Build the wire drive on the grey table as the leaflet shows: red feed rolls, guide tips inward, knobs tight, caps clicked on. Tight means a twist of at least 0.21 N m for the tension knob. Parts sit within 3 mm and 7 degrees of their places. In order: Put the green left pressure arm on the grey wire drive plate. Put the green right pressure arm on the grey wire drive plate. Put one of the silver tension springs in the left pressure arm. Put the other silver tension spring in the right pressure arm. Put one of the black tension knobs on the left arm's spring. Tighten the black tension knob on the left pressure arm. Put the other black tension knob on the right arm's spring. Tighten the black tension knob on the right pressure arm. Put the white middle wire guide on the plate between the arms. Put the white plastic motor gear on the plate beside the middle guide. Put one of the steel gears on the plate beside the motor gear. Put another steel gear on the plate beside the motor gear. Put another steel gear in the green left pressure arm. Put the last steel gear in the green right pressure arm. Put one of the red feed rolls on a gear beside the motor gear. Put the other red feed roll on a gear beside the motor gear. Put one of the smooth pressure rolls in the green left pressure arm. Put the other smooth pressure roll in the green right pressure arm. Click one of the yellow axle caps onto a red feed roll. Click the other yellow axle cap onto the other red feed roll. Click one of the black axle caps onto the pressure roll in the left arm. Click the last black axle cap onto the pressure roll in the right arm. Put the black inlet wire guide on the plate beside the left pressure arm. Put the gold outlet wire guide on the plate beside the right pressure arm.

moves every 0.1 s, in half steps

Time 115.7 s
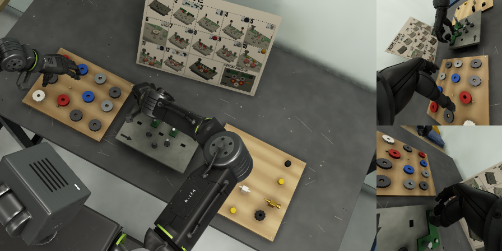C568 R489825393499600499463501593037t512514604i520564605m505564605r492534555l482533550e542743324 L430812404500600500405500470081t513510603i518411604m503410605r489410602l476412586e344753362

Rt500511500i500488500m500488500
Rt500511500i500489500m500496500
Rt500506500i500495500m500501499
Rt500501499i499500499m500495498
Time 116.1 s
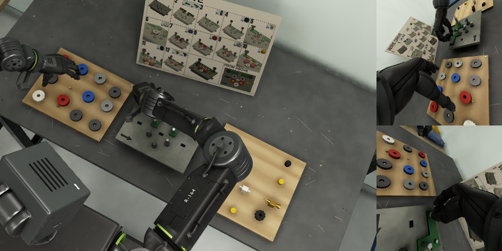C568 R489825394499600499463501593019t512524605i520552605m505559606r492534555l482533550e542743324 L429812404500600500405500469081t513510603i518411604m503410605r489410602l476412586e344753362

Rt502516494i498494497m499486495r500500499l500500499
Rt504529486i498487494m499478491r500500497l501500498
Rt504534482i498484493m499475489
Ri498489496r500500498l501500498
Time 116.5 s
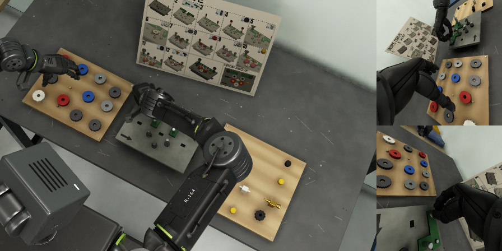C568 R489825393499600499463501593007t514529603i519541601m504558606r492534553l482533548e542743324 L429812404500600500405500470081t513510603i518411604m503410605r489410602l476412586e344753362

Ri499496499m500474487r500500498l501500498
Rt501524486i498492497m502477489r500500498
Rt501520488i498487494m502478489r500500498l500500498
Rt500516490m500479490r500500498l500500498
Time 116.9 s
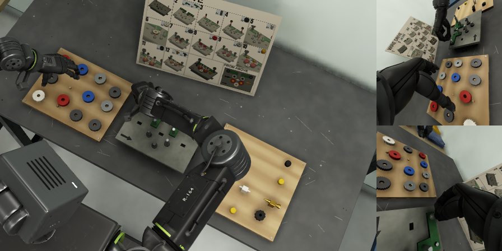C568 R488825394499600499463501593000t517543598i517547604m505552605r492534551l483533546e542743325 L429812404500600500405500469081t513510603i518411604m503410605r489410602l476412586e344753362

Rt499512493i500485494m499482492r500500498
R515498495502512499500t498508496i499488495m499484493r500501498l500501498
R523496499502528499500t498504499i498490497m501486494
R528496502501542497500t498500501i498493498m503488495r500501499
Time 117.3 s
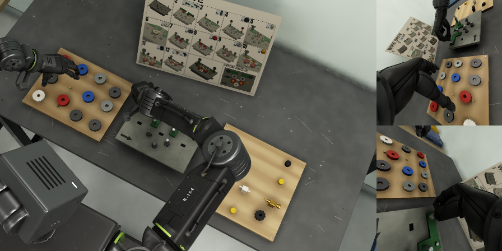C568 R488825394499600499465500594000t517543599i520547604m503553606r492534549l482534544e542744324 L429812404500600500405500469081t513510603i518411604m503410605r489410602l476412586e344753362

R525498500501548497500t496496502i498494498m500490496r500501499l500501499
R523498499501550497500t494493503i499495499m498491497
R522500497502550499500t493492503i499497499m498492497r499501499
R520500496502550499500t493491503r499501500l500500501e487510511
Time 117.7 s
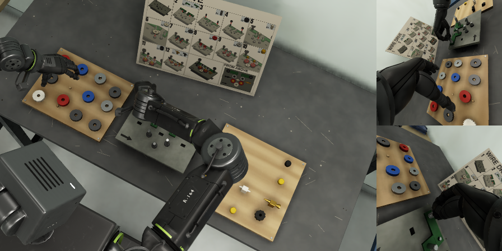C568 R489824395499600500493500600000t521540601i520548606m506555607r492535547l482535543e542747324 L429812404500600500405500469081t513510603i518411604m503410605r489410602l476412586e344753362

R519500494502552499500t492491503i499498499m499492497r500500502
R517502495499552498500t491492503r500499503l501499502
R517502495499552498500r500499503l501499503
R517502493499550498500
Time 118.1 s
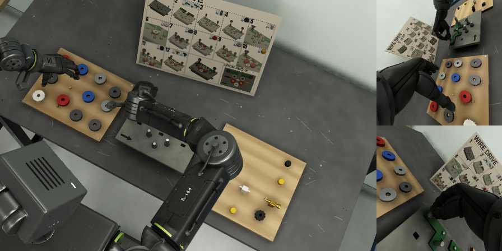C568 R489824396499600500520500598004t522535603i520547605m506556608r491535550l482534545e539749327 L429812404500600500405500469081t513510603i518411604m503410605r489410602l476412586e344753362

R517502493499550498500t491496501
R516502491499550498500
R514502491499550498500t491499501e468510518
R513502489499540498500t492501499i500498499m499489496l500500499
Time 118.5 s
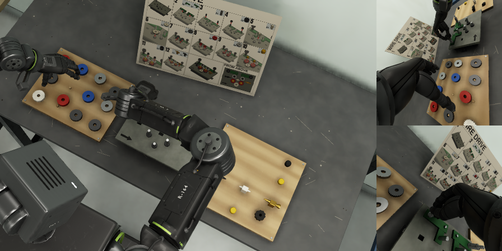C568 R490824396499600500546500589007t521532603i520546605m506557608r491535551l482534546e535751329 L429812404500600500405500470081t513510603i518411604m503410605r489410602l476412586e344753362

Rt493504499i499498499m499488496r500501498
R515502489t493503499l500500498
Rt494506498i499498499m498487495r500501498l500501498
Rt494507498i499497499m498486495r500501498
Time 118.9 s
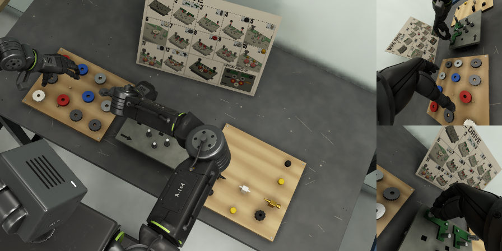C568 R489824396499600500554500584006t520532603i520545604m506557608r491536549l482534544e533751330 L429812404500600500405500470081t513510603i518411604m503410605r489410602l476412586e344752362

Rl500501499
R513502489
R507502496t494505498i499498499r500500499l500500499
R501502502t494503499i500499500m499488496
R495502506t494502499
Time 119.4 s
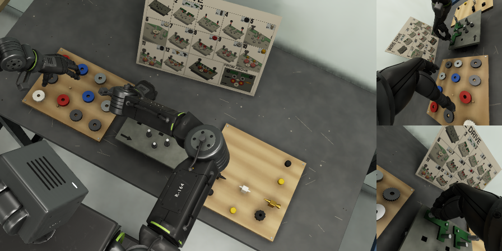C568 R489824397500600500555500584006t518531604i519544604m506556607r492536547l481535543e532751331 L430812404500600500405500470081t513510603i518411604m503410605r489410602l476412586e344752362

R492498507t495502499i500501500m499490496
R491490505t495496500i500508501m499497497r500499502l500500501
R492480502t496487501i501517502m499507499r500499503l501499505
R496470499t497483501i501520501m499512499r500499504l500499505
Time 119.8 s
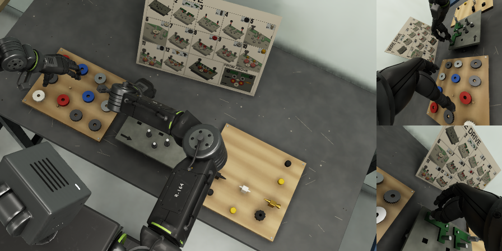C568 R488823398500600500555500583022t514523604i520556606m506558606r492535550l482534546e530752332 L430812404500600500405500470081t513510603i518411604m503410605r489410602l476412586e344752362

R499468498t498486501i500514500m500512500r500499503l500499503
R501468497t499492500l500500501
R501472497m500502500r500500502l501500501
R501480497r500500502
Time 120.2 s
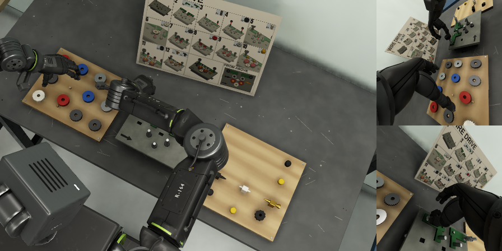C568 R488818398500600500555500583042t512512605i520566605m505567606r492534553l482533548e530749332 L430812404500600500405500470081t513510603i518411604m503410605r489410602l476412586e344752362

Rl500500501
Rr500500502l500500501
hold
hold
R514498485t500501500i500499500m500499500e511490496
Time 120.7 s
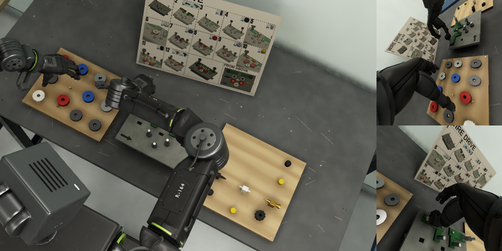C568 R488817398500600500555500583042t512512605i520566605m505567606r492534555l482533549e531748332 L429812404500600500405500470081t513510603i518411604m503410605r489410602l476412586e344752362

R526498475500494500500
R526498475500460500500l500499501
R516498484500420500500
R508500491500388500500e564484457
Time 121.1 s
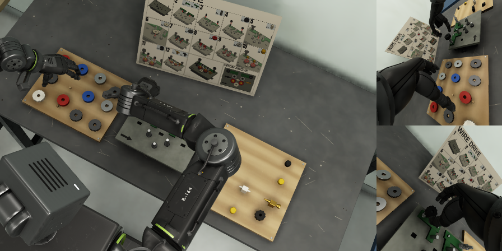C568 R491817395500600500539500592041t512512605i520566605m505566606r492534555l482533550e537746328 L429812404500600500405500470081t513510603i518411604m503410605r489410602l476412586e344753362

R503498495500376500500e554478460
R501498496501378502500
R500498494501386502500e516464484
R501496497501396504500
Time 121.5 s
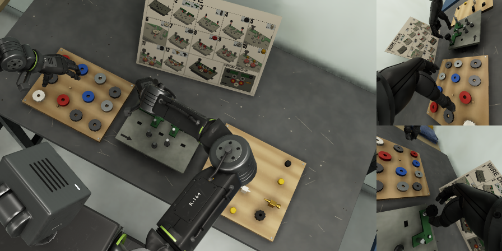C568 R491818394501600498465502594041t512512605i520566605m505566606r492534555l482532550e544742322 L430812404500600500405500470081t513510603i518411604m503410605r489410602l476412586e344752362

R503494501503404503500
R503494503503406503500e519586486
R502496499503400503500
R503498497501386504500m500499500
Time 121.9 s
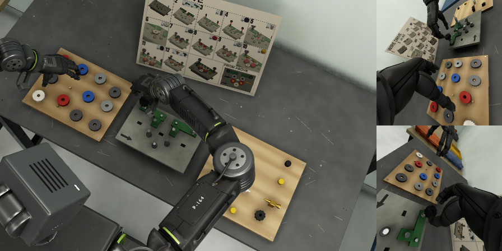C568 R492817395502600499421502562040t512513605i520566605m505566606r492534555l482532550e546750321 L430812404500600500405500469081t513510603i518411604m503410605r489410602l476412586e344753361

R503508495501402504500t500503500i500498500m500498500
R499526496501436504500t501509499i500496500m500495499r500500499l501501499
R496538495t500501500i500499500m500499500r500499500l501500500
R501540496i500501500m500501500e483524507
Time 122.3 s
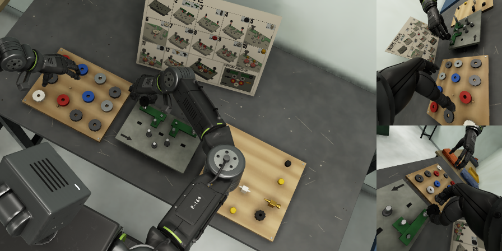C568 R491822395500600500405500530034t513517604i520563605m505563605r492534555l482533550e542761323 L429812404500600500405500469081t513510603i518411604m503410605r489410602l476412586e344753361

R501530496r500500501e489514504
R503518497e492506502
R501508497
hold
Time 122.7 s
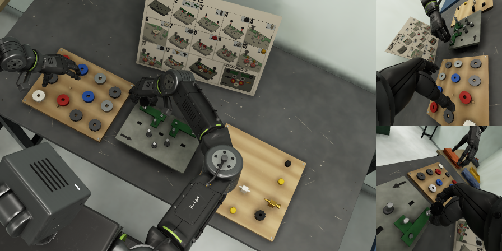C568 R492825394500600500404500530037t512514605i520564605m505564605r492534556l482532550e541763323 L430812404500600500405500470081t513510603i518411604m503410605r489410602l476412586e344752362

hold
R501498496500498500500t500501500i500499500m500499500
Rt500507500i500494500m500494500
Rt500512500i500488500m500488500
Rt500512500i500488500m500488500
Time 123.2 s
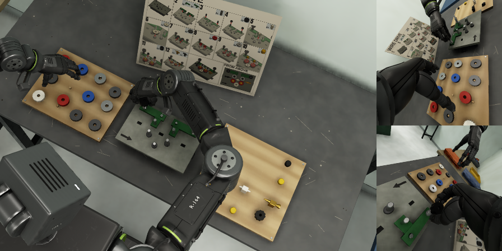C568 R492825394500600500404500529026t512520605i520558606m505559606r492534556l482532550e541763323 L429812404500600500405500470081t513510603i518411604m503410605r489410602l476412586e344753361

Rt501508498i500497499m500497498
Rt502523491i498492496m499490494r500500498l500500498
Rt505537482i498486494m499484491
Rt505537481i498483494m499482492r500500497l501500498
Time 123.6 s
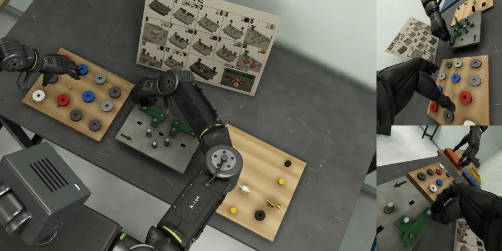C568 R492825394500600500404500529022t513522604i520556605m505558605r492534554l482533549e541763323 L430812404500600500405500470081t513510603i518411604m503410605r489410602l476412586e344753362

Rt504534484l501500498
Rt503527489i497487496m500485494r500500498
Rt503530487i497485495m501484494r500500498l500500498
Rt504534483i497483494m501482492r500500498l500500498
Rt505538480i497481493m500480491r500500498l500500498
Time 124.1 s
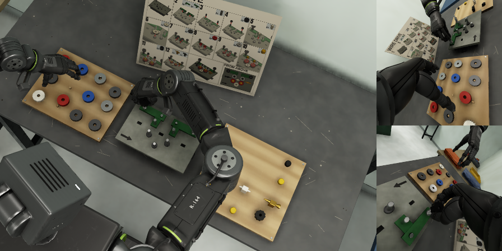C568 R492825394500600500404500529022t513523604i520556605m505558605r492534551l483533546e541763323 L430812404500600500405500470081t513510603i518411604m503410605r489410602l476412586e344752361

R499496498500504500500r500500498l500500498
R499496498500518500500i498481493r500500498l500501498
R499496498502532499500r500501498
R499498498502542499500
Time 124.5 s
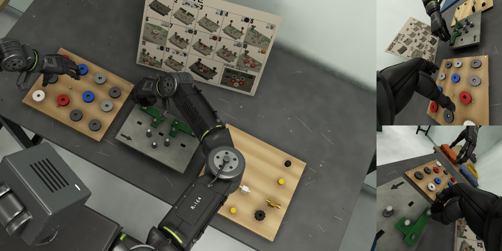C568 R492825394500600500408501539021t511523604i521555605m505557605r492534548l482534543e542762322 L430812404500600500405500470081t513510603i518411604m503410605r489410602l476412586e344753361

R499498498502546499500
R500498500500548500500e518466490
R500496500500550500500t510538480r499501499l500501500
R501496502501550502500
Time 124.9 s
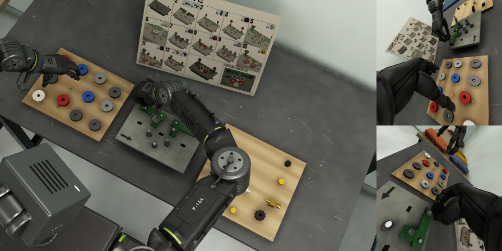C568 R491825394501600500421501562020t505523604i521553604m506558605r492535547l482534543e545757321 L429812404500600500405500470081t513510603i518411604m503410605r489410602l476412586e344753361

R501496502501548502500
R503496501501538502500t516538480i496485494r500501500l500501499
R503496503500530500500
R502500499500494500500t520538480m498479490
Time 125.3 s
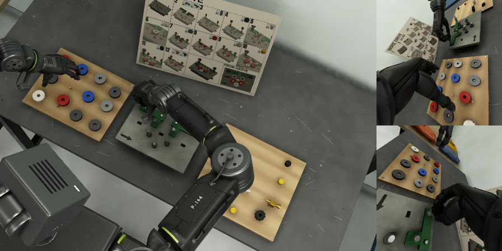C568 R491825394500600500435500576019t502523603i521552604m506558605r492536547l482535542e546752321 L429812404500600500405500470081t513510603i518411604m503410605r489410602l476412586e344753362

hold
Rt521539479
hold
Rt521539478
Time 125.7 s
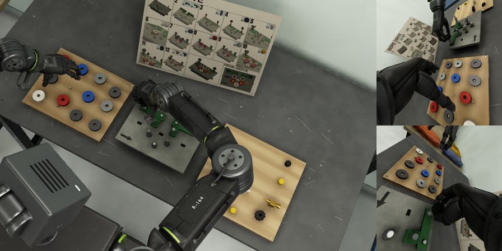C568 R491825394500600500429500570020t504523603i521552604m503558605r492536547l482535542e546753321 L430812404500600500405500470081t513510603i518411604m503410605r489410602l476412586e344753362

R499498498500500500500
hold
hold
Rt495525486i497486494m502479491
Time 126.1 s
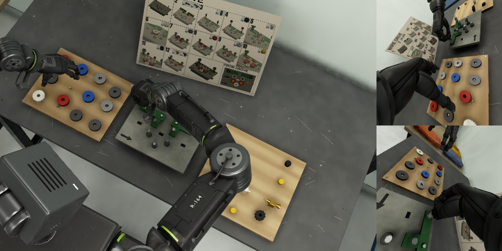C568 R489825395500600500428500570000t526551591i519548603m502552603r492536547l482535542e546754321 L429812404500600500405500469081t513510603i518411604m503410605r489410602l476412586e344753361

Rt492508498i498486494
hold
Rt493508496i499485494m502483492
Rt493509494m503481491
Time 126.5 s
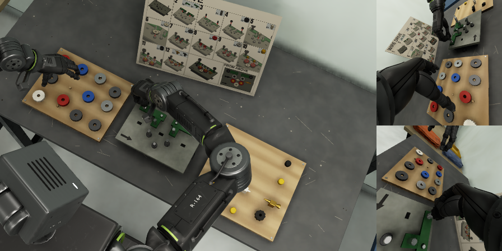C568 R489825395499600500428500570000t523552593i515549604m506551605r492536547l482535542e546754321 L429812404500600500405500469081t513510603i518411604m503410605r489410602l476412586e344753362

Rt497506495i500485494m500482491l500500501
Rt494492504i503494499m499493496r500500501l501498502
Rt492471510i503508502m501507500r500499503l500499503
Rt490464509i502517502m500513500r500499504l501498506
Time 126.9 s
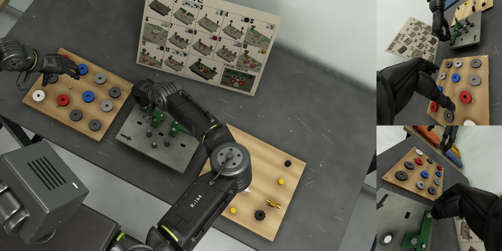C568 R489824394499600500428500570000t523547595i517553605m505555605r492535549l482534545e546753321 L429812404500600500405500470081t513510603i518411604m503410605r489410602l476412586e344753362

Rt489463509i503518501m500513500
Rt487460508i502510500m500508500
Rt486461505i501502500r500500502
Rt485466501l500500501
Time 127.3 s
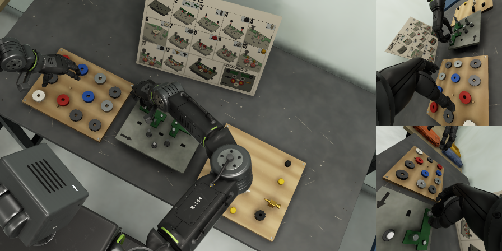C568 R491825394500600500429500570048t511505604i519566606m505565605r492535553l482533549e546754321 L430812404500600500405500470081t513510603i518411604m503410605r489410602l476412586e344753362

R503494497500502500500t497496500m500499500r500500502
R498474494t503511501
R506458486t505509502i500497499m500497500r500499502
R533452466502502499500t503499500i501500499m500501500
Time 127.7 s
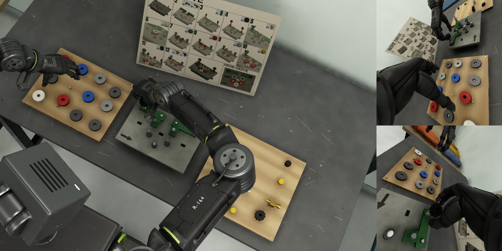C568 R491821393500600500429500571042t512508605i519564605m505563605r492534555l482533550e547751320 L429812404500600500405500470081t513510603i518411604m503410605r489410602l476412586e344753361

R562456443500504500500t501501500
R585466423t501504500e571470421 Le503502503
R594478412501504502500t500506500e574480408
R598488406t501511499i499495500m500495499e571486398 Le501496504
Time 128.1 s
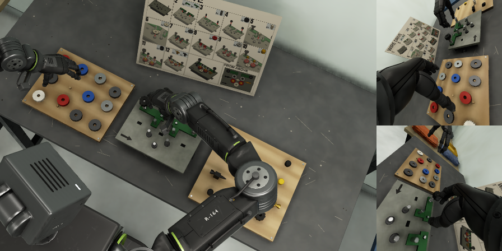C568 R505816382500600501431499573041t513512604i520565605m505565605r492534555l482533550e557746309 L430812404500600500405500470081t513510603i518411604m503410605r489410602l476412586e344753362

R598494404500504500500t500501500i500501500m500500501
R600498404t500499500i500502500
R600500405498504501500
R600502405
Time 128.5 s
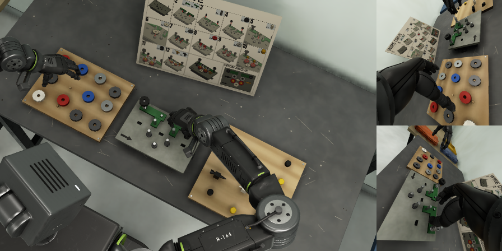C568 R521815367500600501433499574040t513513604i520566605m505565606r492534555l482533550e568746290 L429812404500600500405500470081t513510603i518411604m503410605r489410602l476412586e344752362

R600504405498502501500m500500499e533512380
R600506404498502501500e523508381
R600506404498504501500e514510384
R598508404e507510389
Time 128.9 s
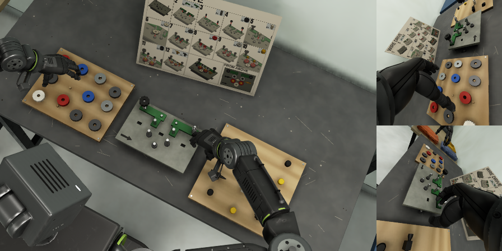C568 R537816351499600501434499575040t513513604i520566605m505565605r492534555l482533550e572748270 L430812404500600500405500470081t513510603i518411604m503410605r489410602l476412586e344752362

R598508406500504500500e500510393
R600510405
R600512405500504500500
R600516405
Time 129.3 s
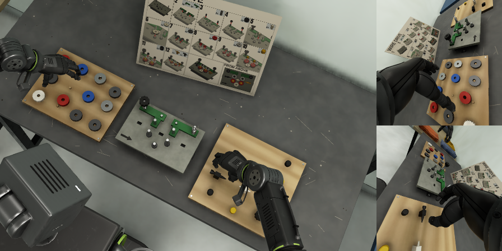C568 R554818336499600502436498576040t513513604i520566605m505565605r492534555l482533550e572749252 L430812404500600500405500470081t513510603i518411604m503410605r489410602l476412586e344752362

R598520406498504501500
R597524409
R592528412500504500500
R583534419
